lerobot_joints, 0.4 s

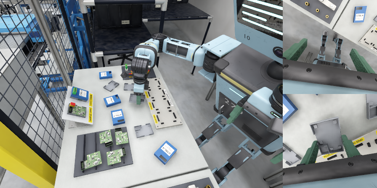R joints 105 74 -73 120 -91 95 -99, 423 -364 52, 0 0 -100, -57 -82 0, 59. L joints 142 27 -69 111 123 -110 94, 354 93 297, 0 0 -100, 0 -100 0, 110. Torso joints 382. Base. Camera 699 112 624, -37 -61 -70, -87 49 3
{"right_j1.pos": 105.4, "right_j2.pos": 73.7, "right_j3.pos": -73.2, "right_j4.pos": 120.2, "right_j5.pos": -91.4, "right_j6.pos": 95.1, "right_j7.pos": -99.3, "right_grip.pos": 53, "left_j1.pos": 142.4, "left_j2.pos": 26.9, "left_j3.pos": -69.0, "left_j4.pos": 111.0, "left_j5.pos": 122.8, "left_j6.pos": -109.6, "left_j7.pos": 93.9, "left_grip.pos": 100, "t1.pos": 382.0, "forward.pos": 0.0, "left.pos": 0.0, "turn_left.pos": 0.0}

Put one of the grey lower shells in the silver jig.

{"right_j1.pos": 102.4, "right_j2.pos": 83.1, "right_j3.pos": -70.8, "right_j4.pos": 125.8, "right_j5.pos": -89.6, "right_j6.pos": 93.5, "right_j7.pos": -57.6, "right_grip.pos": 45, "left_j1.pos": 142.4, "left_j2.pos": 26.9, "left_j3.pos": -69.0, "left_j4.pos": 111.0, "left_j5.pos": 122.8, "left_j6.pos": -109.6, "left_j7.pos": 93.9, "left_grip.pos": 100, "t1.pos": 382.0, "forward.pos": 0.0, "left.pos": -0.1, "turn_left.pos": 0.0}
